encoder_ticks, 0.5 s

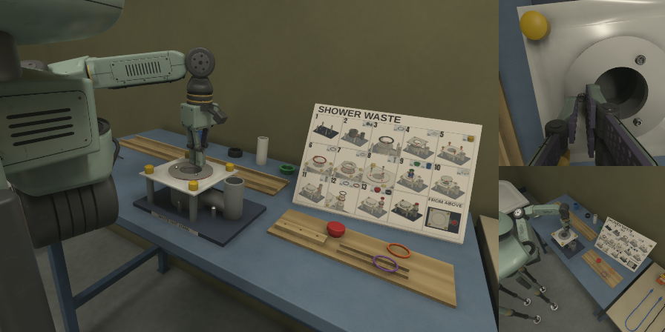R joints -74 105 70 118 67 100 47, 608 81 969, 0 0 -100, -99 10 0, 8. Torso joints 619. Base. Camera 40 -398 1252, 81 46 -37, 52 -85 7
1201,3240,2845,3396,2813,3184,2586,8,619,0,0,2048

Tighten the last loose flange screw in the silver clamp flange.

1218,3233,2843,3391,2821,3189,3365,0,618,0,0,2048
